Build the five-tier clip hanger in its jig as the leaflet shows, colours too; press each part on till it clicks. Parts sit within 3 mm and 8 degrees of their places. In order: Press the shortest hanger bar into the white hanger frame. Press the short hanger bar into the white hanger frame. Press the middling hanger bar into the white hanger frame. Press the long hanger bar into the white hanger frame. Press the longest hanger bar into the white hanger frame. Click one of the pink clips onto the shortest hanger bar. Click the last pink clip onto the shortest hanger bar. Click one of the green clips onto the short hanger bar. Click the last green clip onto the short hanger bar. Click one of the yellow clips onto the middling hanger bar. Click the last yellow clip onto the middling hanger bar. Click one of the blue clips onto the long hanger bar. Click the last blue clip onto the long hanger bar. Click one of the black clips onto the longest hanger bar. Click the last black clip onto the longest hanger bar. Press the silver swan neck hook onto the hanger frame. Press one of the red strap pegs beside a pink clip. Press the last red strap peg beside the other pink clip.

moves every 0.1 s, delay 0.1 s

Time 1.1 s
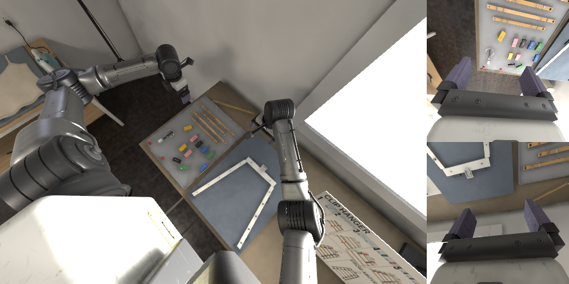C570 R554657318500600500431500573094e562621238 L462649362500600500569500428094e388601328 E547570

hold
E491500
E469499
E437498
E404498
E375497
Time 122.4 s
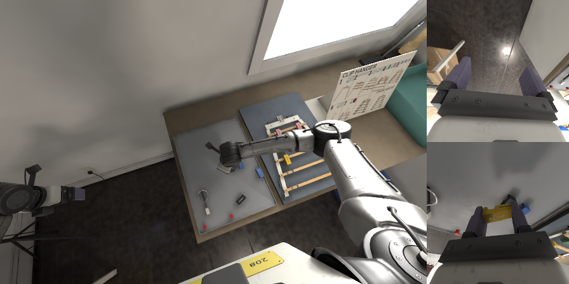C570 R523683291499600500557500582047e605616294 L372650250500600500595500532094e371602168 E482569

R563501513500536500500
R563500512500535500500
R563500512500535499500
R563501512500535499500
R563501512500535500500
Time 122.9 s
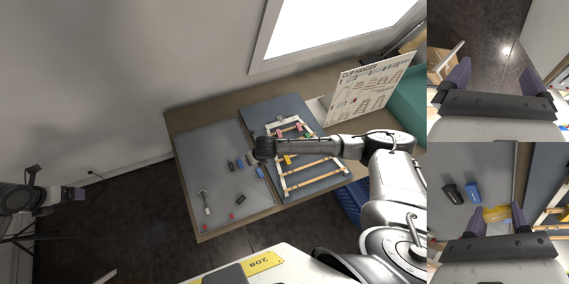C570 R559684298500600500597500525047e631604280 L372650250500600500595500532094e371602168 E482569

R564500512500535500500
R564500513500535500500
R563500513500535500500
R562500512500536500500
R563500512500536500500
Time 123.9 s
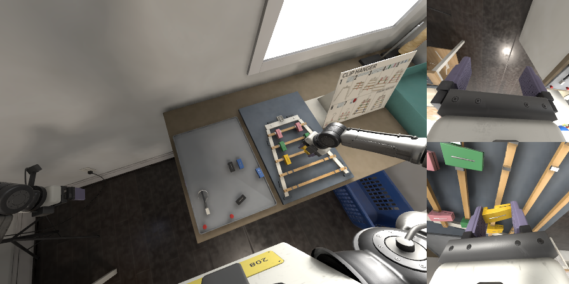C570 R621684310499600500556500417047e652579261 L372650250500600500595500532094e371602168 E482569

R534507507500519499500
R522510504500512500500
R510510502500506500500
R503508501
R499505500
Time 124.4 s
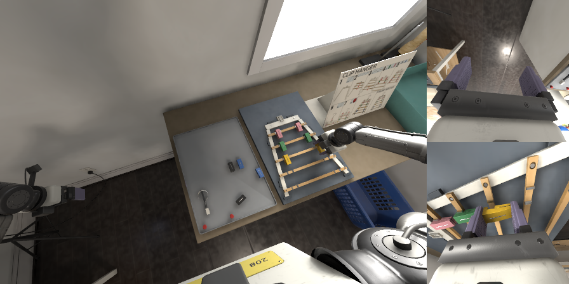C570 R634688313500600500533500406047e651581262 L372650250500600500595500532094e371602168 E482569

hold
R501501500
hold
hold
hold
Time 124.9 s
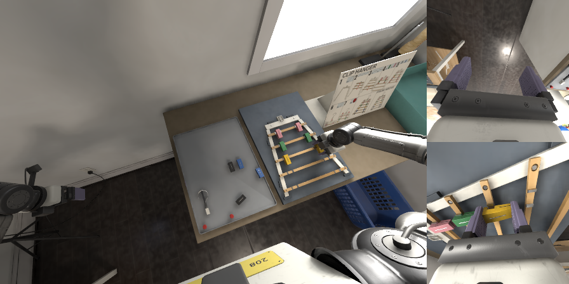C570 R634689313500600500533500406047e651581262 L372650250500600500595500532094e371602168 E482569

R499501500
hold
R499503500
R500505500
R499507500
R500508500
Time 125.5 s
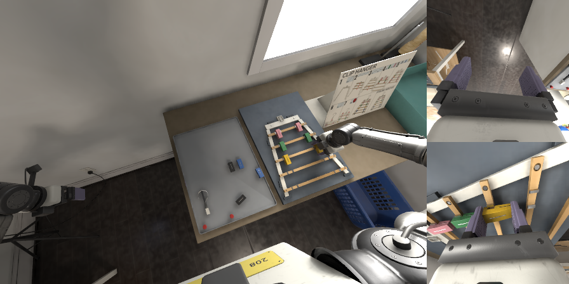C570 R634691313500600500533500406047e650583262 L372650250500600500595500532094e371602168 E482569

R500508500
R500508500
R500509500
R500512500
hold
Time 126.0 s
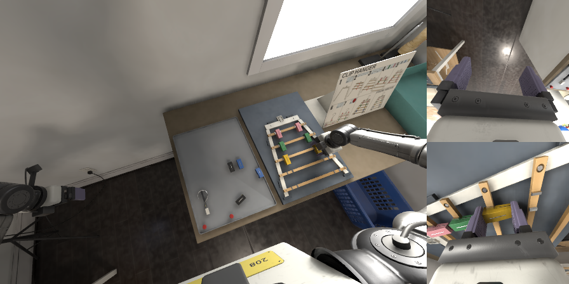C570 R634692313500600500533500406047e650584263 L372650250500600500595500532094e370602168 E482569

hold
R500506500
R500500500
R500499500
R500498500
hold
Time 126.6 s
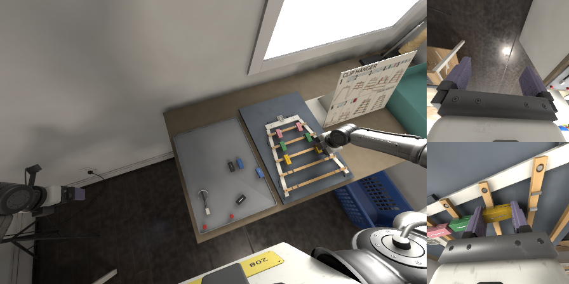C570 R634692313500600500533500406047e650584263 L372650250500600500595500532094e371602168 E482569

hold
hold
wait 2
R500500500500500501507
R500501500500500501510
R500501500500500501509
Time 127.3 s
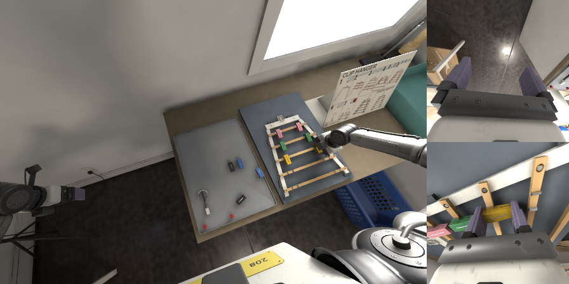C570 R634692313500600500533500406052e650584263 L372650250500600500595500532094e371602168 E482569

hold
hold
hold
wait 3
R500493500
R498485500
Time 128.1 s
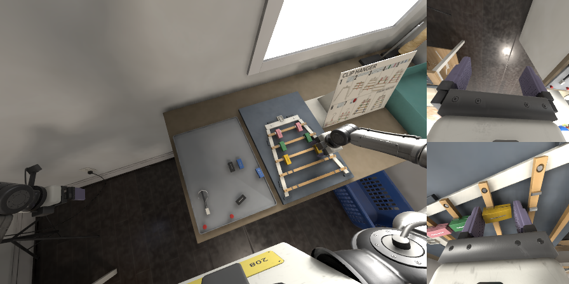C570 R634692313499600500533500406056e650583263 L372650250500600500595500532094e371602168 E482569

R491483499
R480486496500500500504
R464491493
R451496491
R440500490
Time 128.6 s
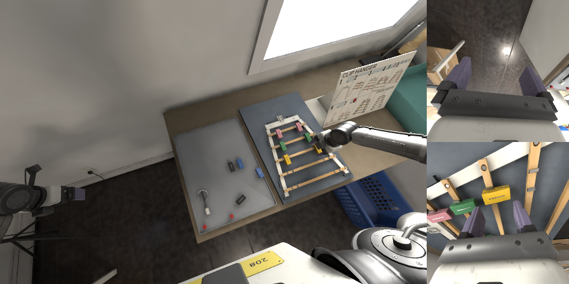C570 R621685311500600500533500406058e651580262 L372650250500600500595500532094e371602168 E482569

R436501489500501500500
R435501488e488520515
R435501488
R435500489
R435501487
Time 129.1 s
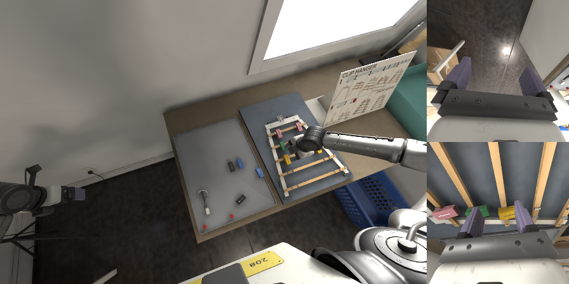C570 R590685305500600500532500405060e644592270 L372650250500600500595500532094e371602168 E482569

R435501487
R435501488
R435500489
R436501489
R440503489
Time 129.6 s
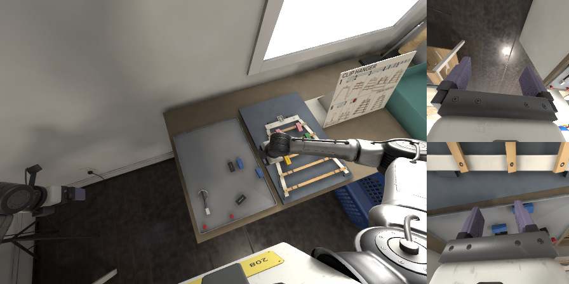C570 R557686299500600500532500405060e628611279 L372650250500600500595500532094e371602168 E482569

R446506490
R460509492
R474511495
R489511498
R497509499
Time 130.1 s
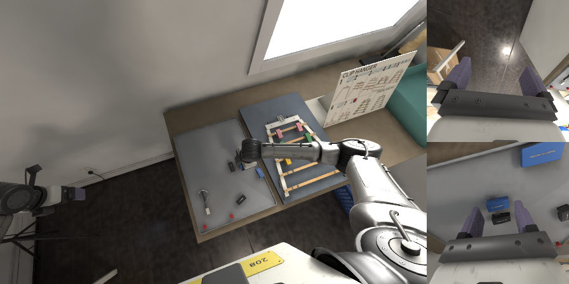C570 R535690295500600500532500405060e613622283 L372650250500600500595500532094e371602168 E482569

R500506499
R500503500
hold
hold
hold
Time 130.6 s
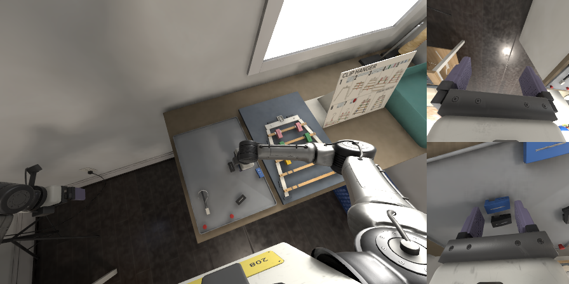C570 R535692294500600500532500405060e612623283 L372650250500600500595500532094e371602168 E482569

R501505500
R501510500
R500513499500499500500
R500513500500499500487
R500509500
R500505500
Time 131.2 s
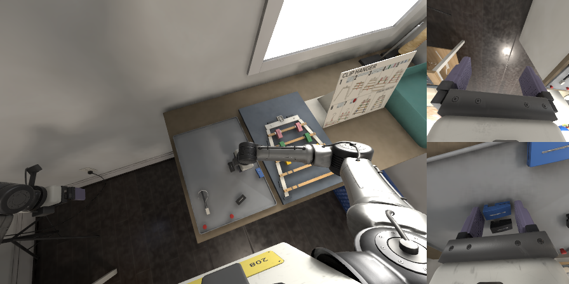C570 R535697294500600500533500406060e611625282 L372650250500600500595500532094e371602168 E482569

R500502500
hold
hold
R500500500500500500490
R500500500500500500490
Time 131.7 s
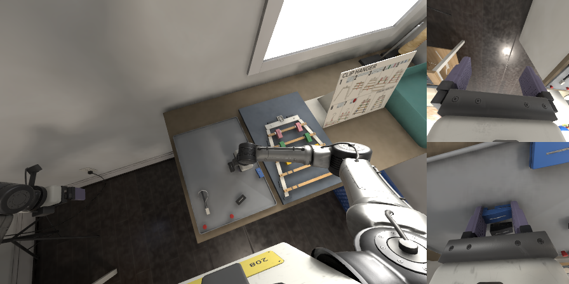C570 R535698294500600500533500406048e611625281 L372650250500600500595500532094e371602168 E482569

R500500500500500500490
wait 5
R500492500
R500483500
R504476500e508487506
R509473499
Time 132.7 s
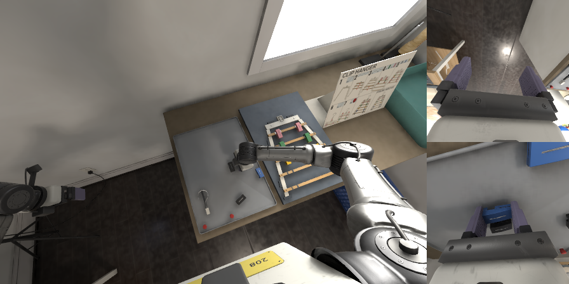C570 R535693294500600500533500406047e613622283 L372650250500600500595500532094e371602168 E482569

R520476496
R531482492
R546490488
R557496487
R563499486
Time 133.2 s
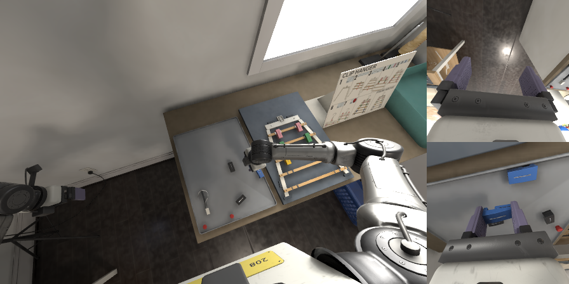C570 R554684290500600500533500406047e630610277 L372650250500600500595500532094e371602168 E482569

R563500485
R563501485
R561501486
R555503488
R545505489
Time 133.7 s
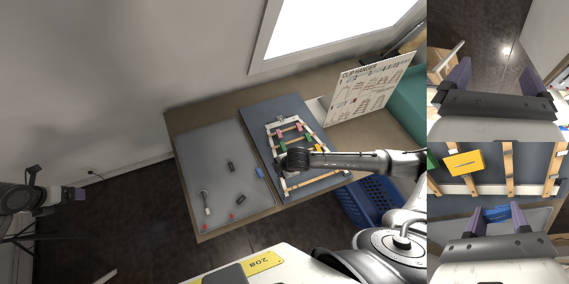C570 R586684283500600500533500406047e648589264 L372650250500600500595500532094e371602168 E482569

R531508492
R519509496
R509508499
R502507500
R500505500
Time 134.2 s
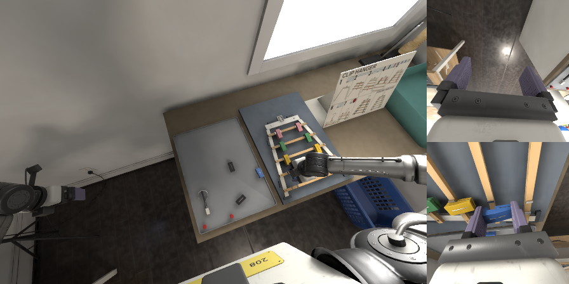C570 R595688281500600500533500406047e651585261 L372650250500600500595500532094e371602168 E482569

R500503500
R500501500
hold
hold
R499501500
R499502500
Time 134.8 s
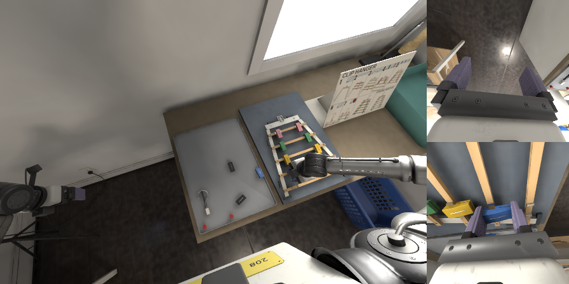C570 R595689281500600500533500406047e650586261 L372650250500600500595500532094e371602168 E482569

R499504500
R499505500
R500507500
R500507500
R500508500
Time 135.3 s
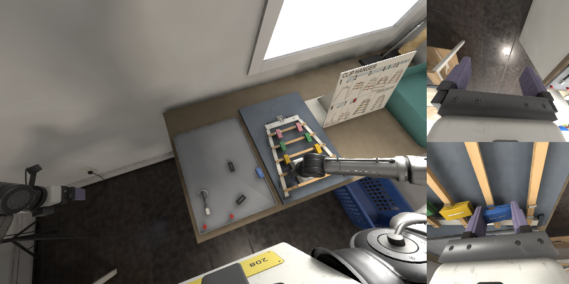C570 R595692281500600500533500406047e650588262 L372650250500600500595500532094e371602168 E482569

R500508499
R500510499
R499512499500501500500
hold
hold
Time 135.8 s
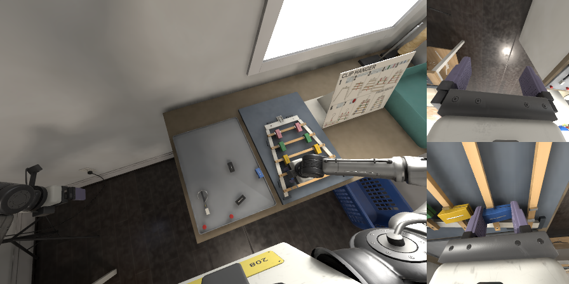C570 R595693281500600500533500406047e649589262 L372650250500600500595500532094e371602168 E482569

hold
R499506499
R499500499
R499499499
R499498499
hold
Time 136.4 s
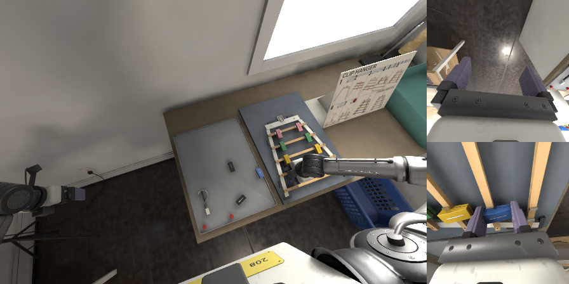C570 R595692281500600500532500405047e650588262 L372650250500600500595500532094e371602168 E482569

hold
R500500500
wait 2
R500495500
R500491500
R500493500
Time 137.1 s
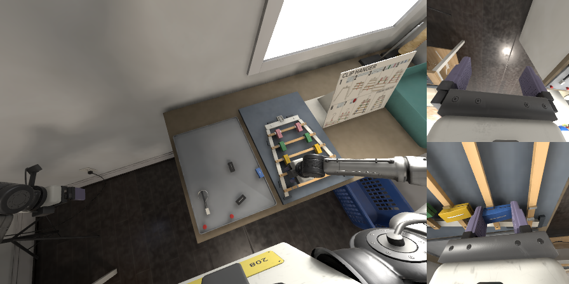C570 R595690281500600500532500405047e650587261 L372650250500600500595500532094e371602168 E482569

hold
hold
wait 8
R500501500500500501500
hold
R500501500499500501500
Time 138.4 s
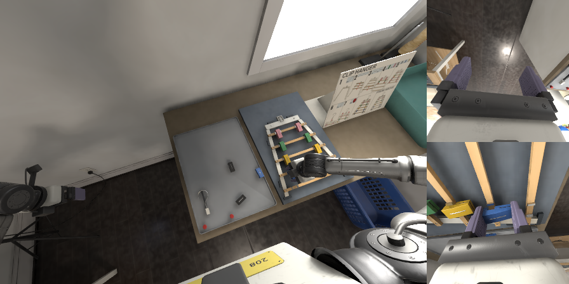C570 R595690281499600500532500405047e650586261 L372650250500600500595500532094e371602168 E482569

R500502500499499501500
R500504500
R500507500
R500508500
R500507500
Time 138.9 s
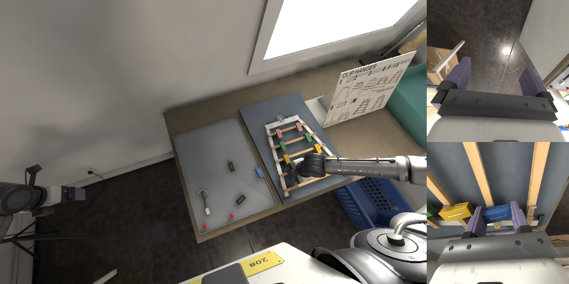C570 R595692281498600499533500406047e650588262 L372650250500600500595500532094e371602168 E482569

R500507499
R500510499
R500512499
R500514499
hold
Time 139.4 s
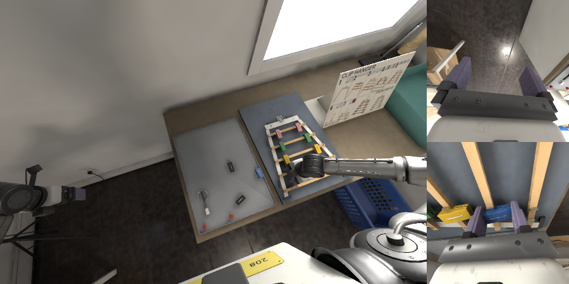C570 R595693281498600499533500406048e649589262 L372650250500600500595500532094e370602168 E482569

hold
hold
R499506499
R499500499
R499498499
hold
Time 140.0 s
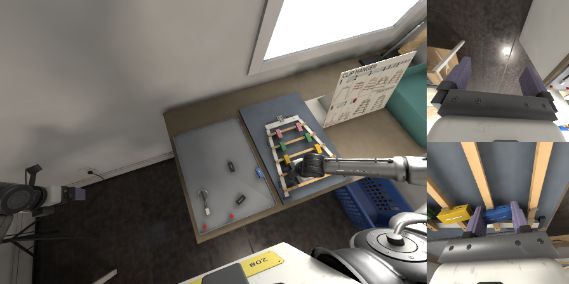C570 R595693281499600499533499406047e650588262 L372650250500600500595500532094e371602168 E482569

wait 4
R499498499
hold
hold
R499499499501501501507
R499500499501501501510
R499500499501500500509
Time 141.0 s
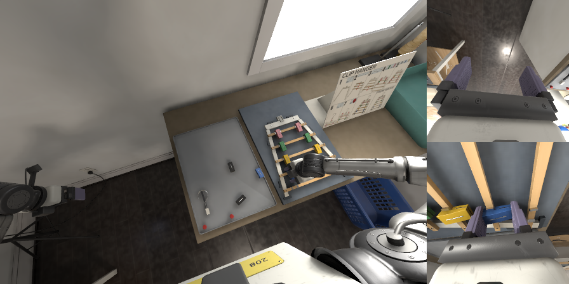C570 R595693281498600499533500406053e650588261 L372650250500600500595500532094e371602168 E482569

R500500500500500500500
hold
hold
hold
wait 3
R500494500
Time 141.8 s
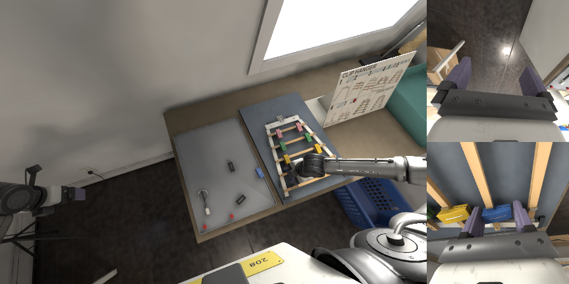C570 R595693281498600499533500406056e650588262 L372650250500600500595500532094e371602168 E482569

R500487500
R497484500501496500500
R493486500501491500500
R489491500500486500500
R487495500500484500478
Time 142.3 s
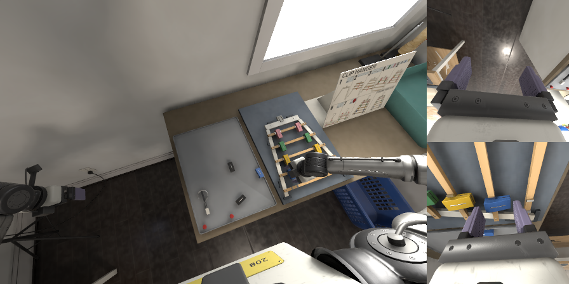C570 R592686281498600499543500410056e650585261 L372650250500600500595500532094e371602168 E482569

R483497500500478500500
R479498500501473500500
R476499500501469500500
R475500500501467500500e489515512
R475501500500467500500
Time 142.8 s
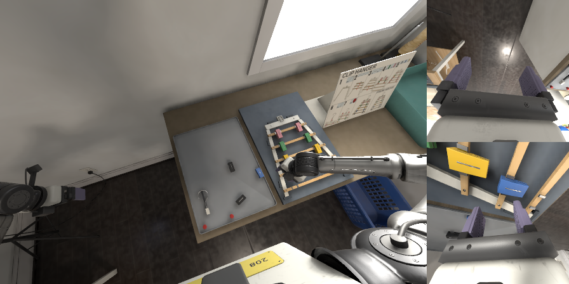C570 R582685281499600500581501441056e647591265 L372650250500600500595500532094e371602168 E482569

R475501501501467500500
R475502500501467499500
R474502500501467499500
R474502500500467500500
R475503500500468500500
